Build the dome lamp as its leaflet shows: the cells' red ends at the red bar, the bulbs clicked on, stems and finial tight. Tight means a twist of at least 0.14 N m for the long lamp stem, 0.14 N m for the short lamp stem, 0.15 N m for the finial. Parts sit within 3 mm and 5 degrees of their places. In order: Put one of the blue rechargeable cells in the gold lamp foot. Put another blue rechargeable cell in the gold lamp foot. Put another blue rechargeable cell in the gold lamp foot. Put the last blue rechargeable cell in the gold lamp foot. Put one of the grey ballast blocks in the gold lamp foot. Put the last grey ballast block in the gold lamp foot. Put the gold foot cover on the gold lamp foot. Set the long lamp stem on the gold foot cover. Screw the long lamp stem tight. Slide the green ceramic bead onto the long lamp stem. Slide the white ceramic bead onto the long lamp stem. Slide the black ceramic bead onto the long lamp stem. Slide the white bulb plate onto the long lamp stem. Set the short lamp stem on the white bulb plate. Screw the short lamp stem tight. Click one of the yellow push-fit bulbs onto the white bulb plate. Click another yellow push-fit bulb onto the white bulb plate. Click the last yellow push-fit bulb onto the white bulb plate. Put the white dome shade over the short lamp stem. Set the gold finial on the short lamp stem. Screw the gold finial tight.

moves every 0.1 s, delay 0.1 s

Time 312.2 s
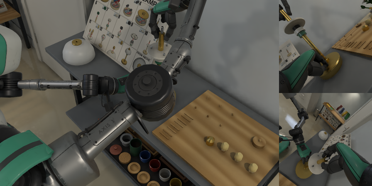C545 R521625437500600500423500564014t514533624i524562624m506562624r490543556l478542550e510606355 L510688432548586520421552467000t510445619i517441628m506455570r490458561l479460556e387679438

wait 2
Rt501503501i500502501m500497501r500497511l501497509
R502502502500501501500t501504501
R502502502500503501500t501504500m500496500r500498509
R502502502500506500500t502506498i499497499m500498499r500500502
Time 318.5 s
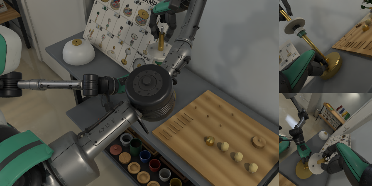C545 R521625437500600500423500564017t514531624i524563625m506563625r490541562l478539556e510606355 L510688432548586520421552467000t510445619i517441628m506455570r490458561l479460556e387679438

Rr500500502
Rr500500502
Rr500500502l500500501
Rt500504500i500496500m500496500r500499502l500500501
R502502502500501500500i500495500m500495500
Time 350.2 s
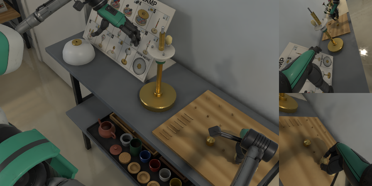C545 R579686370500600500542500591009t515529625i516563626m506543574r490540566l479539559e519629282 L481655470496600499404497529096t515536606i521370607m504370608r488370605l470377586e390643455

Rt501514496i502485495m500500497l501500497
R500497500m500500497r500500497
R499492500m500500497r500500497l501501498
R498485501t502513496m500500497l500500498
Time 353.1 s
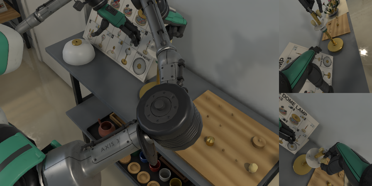C545 R523627431500600500570500571008t515530624i515561625m507545563r490542556l478542551e516596330 L481655470496600499404497529096t515536606i521370607m504370608r488370605l470377586e390643455

hold
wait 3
R500501498
R500503498
R500504498
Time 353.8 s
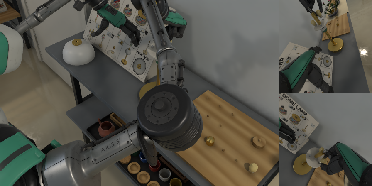C545 R523627430500600500570500571008t515530624i515561625m507545563r490542556l478542551e517596330 L481655470496600499404497529096t515536606i521370607m504370608r488370605l470377586e390643455

R500505499
R500505500
R500505500e499498500
R500505500
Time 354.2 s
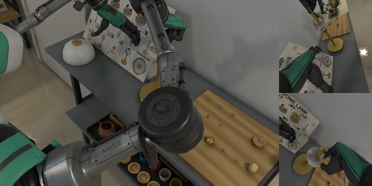C545 R523630430500600500570500571008t515530624i515561625m507545563r490542556l478542551e517596329 L481656470496600499404497529096t515536606i521370607m504370608r488370605l470377586e390643455

R499505500
R500505499
R500503499
hold
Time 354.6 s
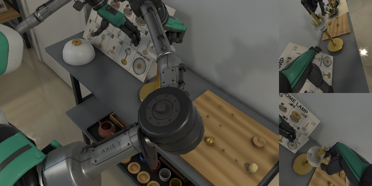C545 R523631430500600500570500571008t515530624i515561625m507545563r490542556l478542551e517596329 L481655470496600499404497529096t515536606i521370607m504370608r488370605l470377586e390643455

hold
R500500500
hold
hold
hold
R500500500
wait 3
R499501500t501511497i502487496r500501500
R499502500500499500500t501505499i501494498
R499502500499498500500t500499500i500501500r500499500
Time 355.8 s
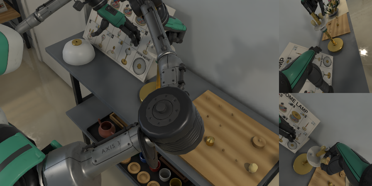C545 R523631430500600500570500571008t515530624i515561626m507545563r490543556l478542551e517597329 L481655470496600499404497529096t515536606i521370607m504370608r488370605l470377586e390643455

R500501500t500499500r500499500
R500496499500499500500t500498500i500501500
R502491497t500498500i500502500
R507490491500499499500t500496500i500504500
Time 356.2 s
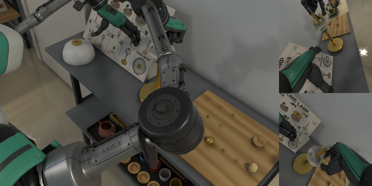C545 R523631430500600499569500573011t515528624i515564626m507545563r490542556l478542551e517597329 L481656470496600499404497529096t515536606i521370607m504370608r488370605l470377586e390643455

R513493485499498499500t500491500i500510500m500500502r500500503l500499501
R520503477499497499500t500493501m500499507r500499504l501498505
R526514471499496498500m499499509r500499507l500499504
R529522468498496498500l500499503e508515466
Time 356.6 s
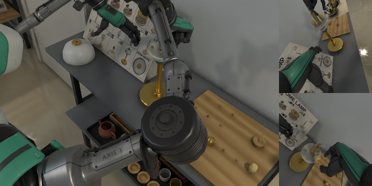C545 R530630422502600499566500575023t515520624i515573626m507544567r490541560l478540554e520600319 L481655470496600499404497529096t515536606i521370607m504370608r488370605l470377586e390643455

R530524466498496498500m500500505r500499504l500500502
R529524466498495498500m500500502r500500502
R529526467498495498500m500500502r500500502l501500502
R529526467498496497500r500500502
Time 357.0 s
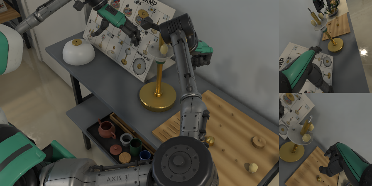C545 R543641407506600496560500580024t515520625i515574626m506543573r490540564l478540557e523609304 L481655470496600499404497529096t515536606i521370607m504370608r488370605l470377586e390643455

R530526466498496497500l500500502
R530525466498496498500
R530525466498496498500l500500501
R529525467499496498500
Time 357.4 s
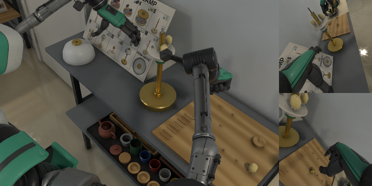C545 R557653393510599494555500583024t515520625i515574626m506543574r490540566l478540559e522618292 L481655470496600499404497529096t515536606i521370607m504370608r488370605l470377586e390643455

R529525467499495498500
R530525466498495497500l501499501
R530525467498496497500
R529525467498496498500
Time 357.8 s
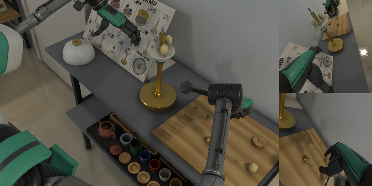C545 R569663380513599493550500587024t515520625i515574626m506543574r490540566l478539559e520624284 L481655470496600499404497529096t515536606i521370607m504370608r488370605l470377586e390643455

R529525467498496498500
R527523469499496498500
R523520473499497498500
R517515481499498498500
